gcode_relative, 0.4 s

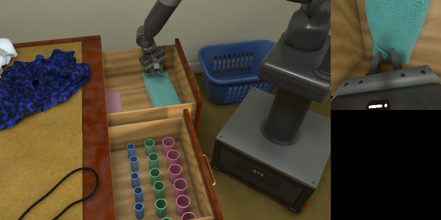R 577 263 40, -9 -23 -97, 39 89 -25, 28. Camera -87 1171 977, 39 -57 -73, -83 -56 0

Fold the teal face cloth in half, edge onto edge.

G91 G1 X0.9 Y0.6 Z9.7 A0.0 B0.0 C0.0 S32.0
